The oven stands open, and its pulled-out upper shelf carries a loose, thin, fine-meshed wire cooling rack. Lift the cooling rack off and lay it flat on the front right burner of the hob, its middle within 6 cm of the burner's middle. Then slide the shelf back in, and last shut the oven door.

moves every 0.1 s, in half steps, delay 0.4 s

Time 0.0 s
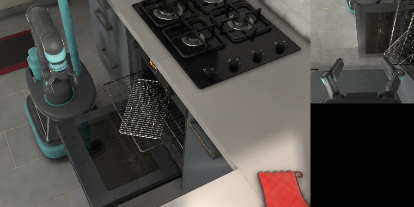C549 R397799533500600500590500545096e361771617

hold
R502502498500500498500
R505508497503500496496
R509518494506498491500
R516526491509498483491
R523534488512498478500
R525542484515498476496
R528546483515498474500
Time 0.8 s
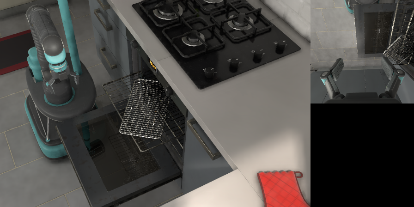C549 R398800532502600501589498545096e361771617

R530548483515498472496
R529546485515496472500
R528546483517496473496
R528546483517498473500
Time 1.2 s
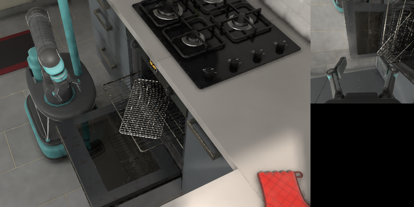C549 R403808530517598511587480545083e361771613

R528548483515498472495
R529544485515498472500
R529544485515496472496
R528546483515496472500
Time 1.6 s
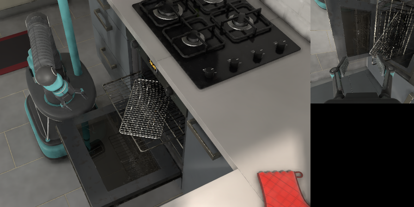C549 R409818526536590524580458543074e362773606

R528546483515498472496
R528546483517498473500
R528546483518498471496
R528548481516498470500
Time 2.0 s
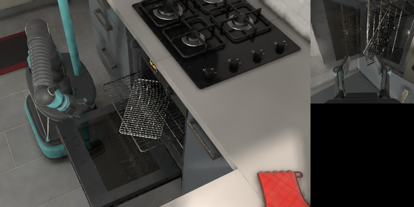C549 R415828523552578535568438539065e363775598

R528546481515498472495
R526546482515496472500
R525546484515496472496
R527546485515498472500
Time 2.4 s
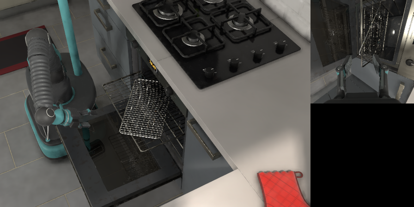C549 R421838519566561545553421531057e364780587

R528544483517498473496
R528546483517498473500
R528546483515498472495
R532542490515498474500
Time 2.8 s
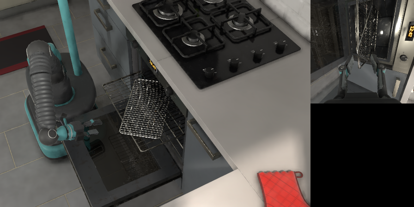C549 R427847516575541552535409522048e366787575

R539540497515498476497
R545534508514498480500
R546528517511500484500
R537518519508500489500
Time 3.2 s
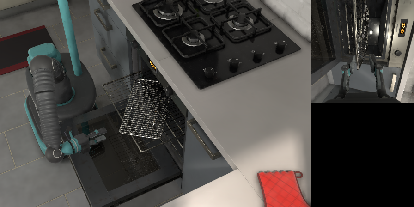C549 R433857512580519557516402511038e369797562

R526510515505500493500
R515504509
hold
R500500500
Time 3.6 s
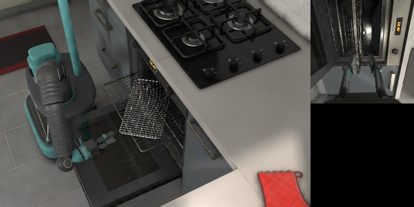C549 R441863514580504559503400502035e375805555

hold
hold
R500500500500500500497
R504500503
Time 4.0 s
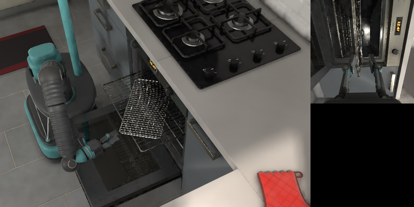C549 R445865516580500560500400500035e377806555

R505500505500500500495
R507500505
R509500506
R511500506
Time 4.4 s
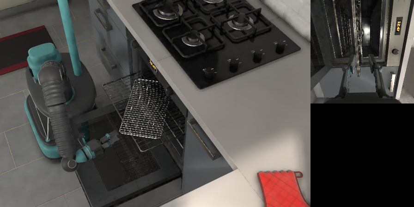C549 R445865516580500559500400500035e377806555

R509500508500500500497
R509500508
R509500508
R509500508
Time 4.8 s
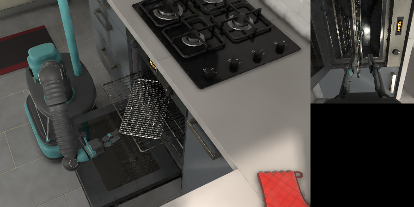C549 R447865517580500559500400500030e378806556

R509500506
R509500506500500500497
R509500506
R509498506
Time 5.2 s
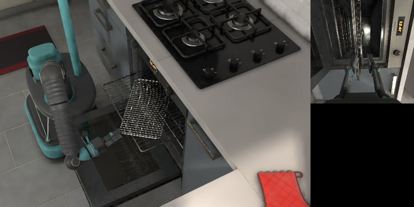C549 R449865519580500559500400500027e379806556

R511498508
R511500508
R509500508
R509500506500500500497
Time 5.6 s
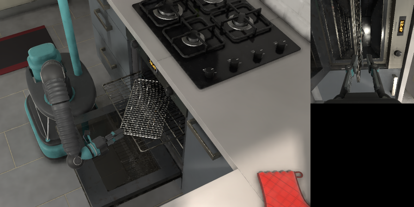C549 R451865520580500559500400500024e380805557

R509500506
R509502506
R509500508
R509500508
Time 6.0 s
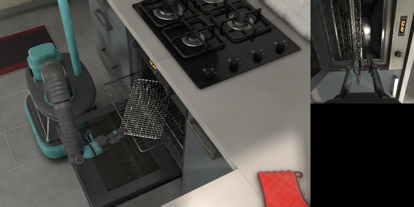C549 R453865522580500559500400500024e381805558

R509500506
R507502503
R504500503
hold
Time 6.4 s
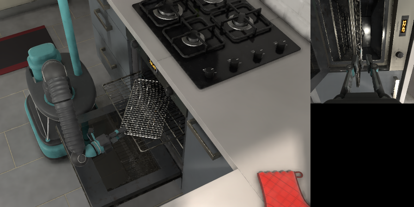C549 R455865523580500559500400500021e382804558

hold
hold
R500500500500500500479
hold
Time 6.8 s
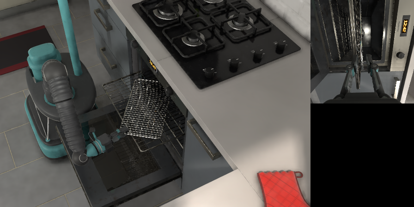C549 R456865524580500559500400500021e383804559

hold
hold
hold
hold
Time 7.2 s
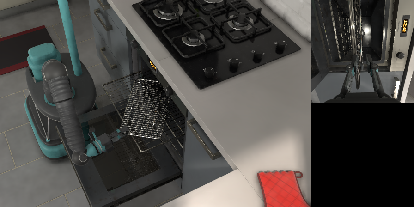C549 R456865524580500559500400500021e382804559

hold
hold
hold
hold
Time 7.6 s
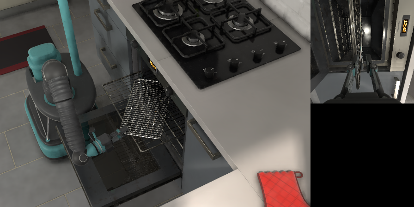C549 R456865524580500559500400500012e382804559

hold
hold
R500498500
R500494500
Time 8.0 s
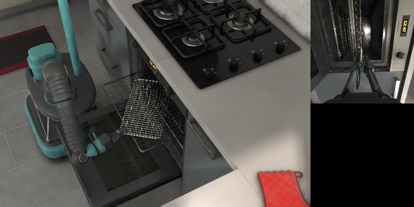C549 R456865524580500559500400500004e382804559

R498486500
R498478500500500498500
R496472497
R496466497503500496500
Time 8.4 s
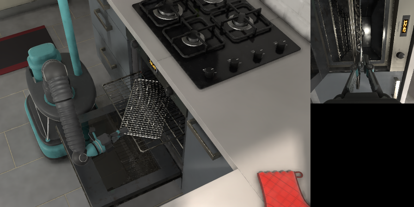C549 R456865524580500559500400500004e382804559

R498466500505500495500
R498468500
R498472500505500495500
R498476500
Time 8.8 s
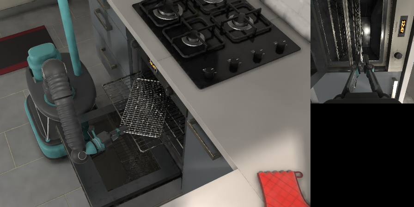C549 R456860523580501559501400501004e382802561

R500484500
R500488500
hold
hold
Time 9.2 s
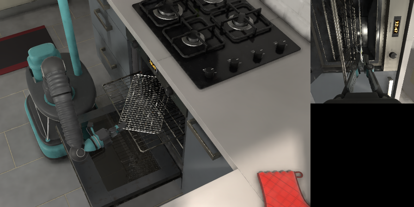C549 R455855523580499559499400500004e381800563

hold
R492498499
R484496497505502497500
R471494493505506497500
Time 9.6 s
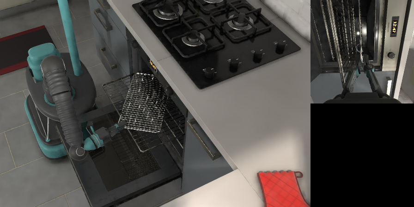C549 R455853523580499559499400500004e380799563

R457492488504510499500
R442490485502512498500
R430490483502512498500
R424490480503514496500
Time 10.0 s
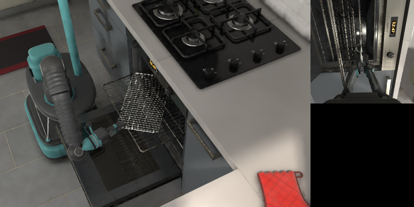C549 R453852523581498559498400499004e380799563

R422486479503514496500
R424486480503514496500
R424486480503514496500
R424488480505514497500
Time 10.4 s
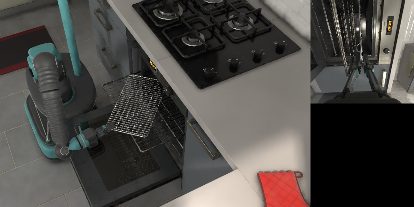C549 R440851519586498551499400499004e372795565

R422488479504514499500
R423486477502516498500
R422482479503516496500
R430476483503514496500
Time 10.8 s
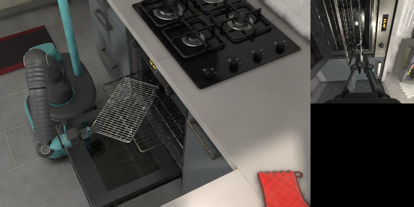C549 R424848514591498541498400499004e363792567

R441468487503512496500
R456454494501510496500
R467442500503508496500
R481430505501506496500
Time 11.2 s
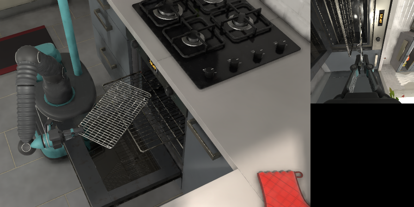C549 R407845510595498530498400498004e354790570

R490422508501506496500
R496418511503506496500
R496418511502506498500
R496418509501504496500
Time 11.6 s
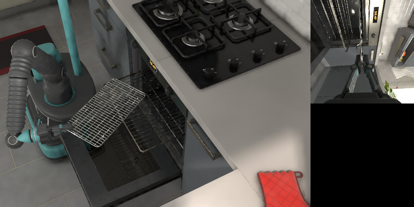C549 R398835509597498523498400498004e350786575

R494416511501504496500
R494416509501506496500
R494416509501506496500
R494418509503504496500
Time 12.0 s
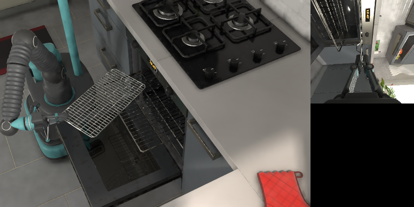C549 R397818511598498519498400498004e350780586

R494416509503504496500
R497416507501506496500
R497418507501506496500
R496418509501506496500
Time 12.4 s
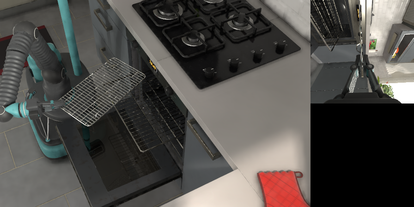C549 R396800513599498515498400499004e350776595

R494418511501506496500
R493416513501506496500
R496418511
R502422513501504496500
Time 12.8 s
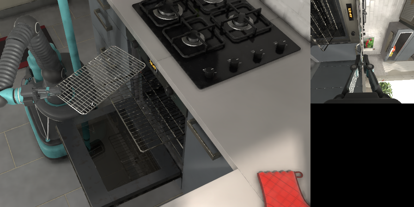C549 R395783514599498511498400498004e351774602

R508430514501506496500
R519442520501506496500
R532458526501504496500
R547476533501504496500
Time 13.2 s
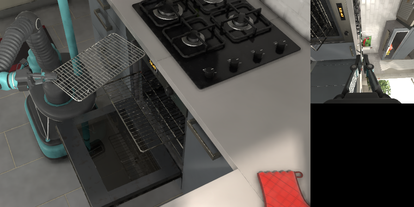C549 R394768517600498508498400499004e351772607

R560488540501504496500
R566496541501504496500
R568500541500504498500
R569500543502504498500
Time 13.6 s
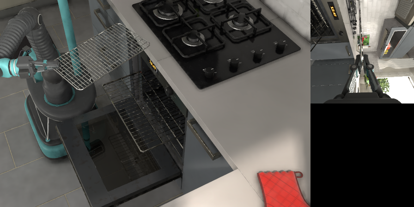C549 R399755521600498503498400499004e352771613

R571498544503504496500
R571500544501502496500
R569502543500502498500
R567502543500504498500
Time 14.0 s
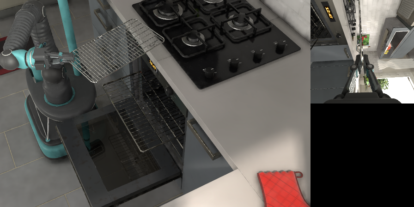C549 R413754530600498499498400499004e355770625

R569500543
R569500543501502496500
R569500543501502496500
R569500543500504498500
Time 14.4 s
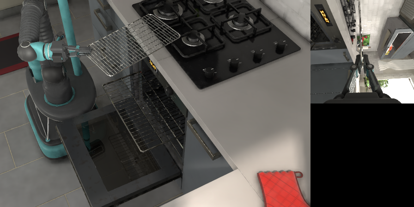C549 R428755539600498495498400499004e354770635

R571500544
R571498546501502496500
R571498546501502496500
R569498545501502496500
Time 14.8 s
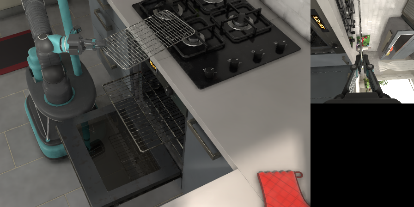C549 R441755548600497492497400499004e351770642

R569500543501502496500
R569500543500502498500
R569500543500502498500
R569500543501502496500
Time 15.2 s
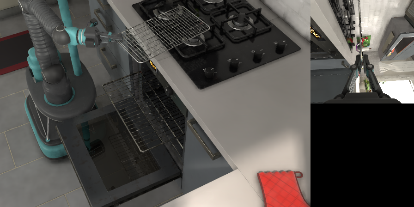C549 R458755558599498488498400499004e346771644

R570502541501502496500
R566508539
R560512536500500498500
R550518528
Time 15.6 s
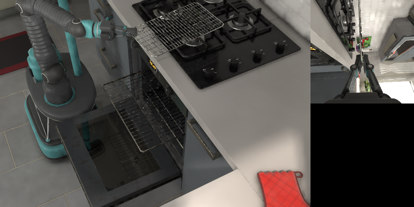C549 R471755566599498484498400499004e344771641

R537520521
R524516513
R513510507499500496500
R506502503
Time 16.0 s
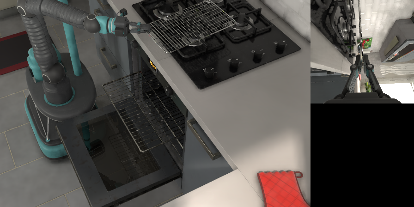C549 R486757575598499481498400499004e347770637

hold
hold
hold
R498494500499500496500
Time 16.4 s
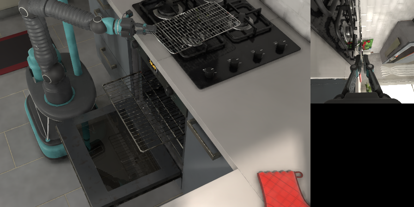C549 R490761578598498482498400499004e349770635

hold
R498496500
R500498500
R500500500
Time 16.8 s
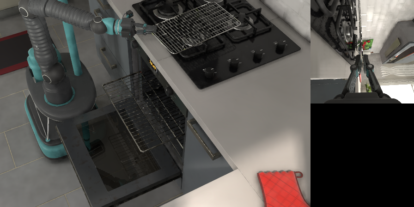C549 R491761578598498482498400499004e349770635

R498502500
R498502500
R498500500
R500500500
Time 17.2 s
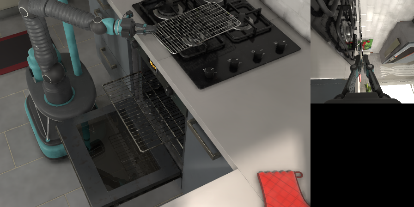C549 R491762578598498482498400500004e349770635

R500502500
R498502498
R498502498
R498502500
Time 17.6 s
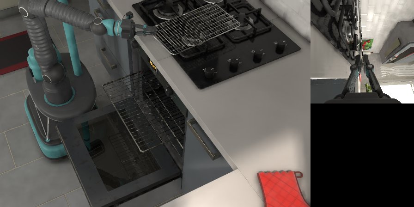C549 R491763578598498482498400500004e349770635

R500504500
R498502500
R498502500
R498502500
